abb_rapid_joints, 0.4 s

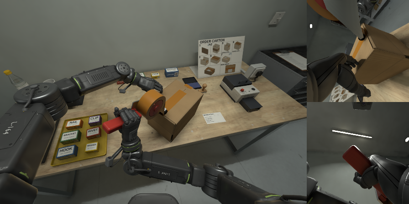R joints 23 7 -77 103 -120 -70 140, 372 119 1234, 74 54 40, -6 -54 84, 0, tips 17 43 92, 18 31 70, 4 26 69, -7 21 66, -14 27 78. L joints 80 25 -93 66 135 -48 -108, 604 1 1079, 39 -35 -85, 45 88 -16, 72, tips 13 3 104, 17 -81 105, 3 -82 105, -11 -82 103, -23 -82 89. Torso joints 868. Base. Head 0 49. Camera 130 0 1536, 66 0 -75, 0 -100 0
T_ROB_R: MoveAbsJ [23.4,6.7,-77.3,103.4,-120.4,-69.8,140.3], vmax, fine, tool0;
T_ROB_R: g_MoveTo 0.0;
T_ROB_R: Set_thumb [16.9,43.0,92.5];
T_ROB_R: Set_index [17.6,31.1,69.8];
T_ROB_R: Set_middle [3.7,26.5,68.8];
T_ROB_R: Set_ring [-6.7,20.6,66.0];
T_ROB_R: Set_little [-14.4,26.7,77.9];
T_ROB_L: MoveAbsJ [79.9,24.9,-93.0,65.9,135.4,-48.2,-107.7], vmax, fine, tool0;
T_ROB_L: g_MoveTo 72.4;
T_ROB_L: Set_thumb [12.5,3.4,104.4];
T_ROB_L: Set_index [17.4,-81.4,105.0];
T_ROB_L: Set_middle [3.0,-81.8,105.4];
T_ROB_L: Set_ring [-10.8,-81.8,102.5];
T_ROB_L: Set_little [-23.0,-82.4,88.7];
Set_torso [868.4];
Set_base [0.0,0.0,0.0];
Set_head [0.0,48.6];

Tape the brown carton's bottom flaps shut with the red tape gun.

T_ROB_R: MoveAbsJ [20.2,5.7,-76.2,99.6,-123.7,-71.7,145.1], vmax, fine, tool0;
T_ROB_R: Set_thumb [18.3,57.2,84.2];
T_ROB_R: Set_index [17.8,28.5,64.0];
T_ROB_R: Set_middle [4.5,24.2,64.6];
T_ROB_R: Set_ring [-6.7,18.1,58.2];
T_ROB_R: Set_little [-10.7,23.6,73.5];
T_ROB_L: MoveAbsJ [79.9,24.4,-93.7,65.1,134.7,-48.6,-108.1], vmax, fine, tool0;
T_ROB_L: g_MoveTo 57.3;
T_ROB_L: Set_thumb [12.6,3.3,104.4];
T_ROB_L: Set_index [23.3,-70.5,106.2];
T_ROB_L: Set_middle [3.0,-81.2,105.4];
T_ROB_L: Set_ring [-10.7,-82.0,102.5];
T_ROB_L: Set_little [-22.9,-82.5,88.8];
Set_base [0.2,0.2,0.0];
Set_head [-0.1,48.6];
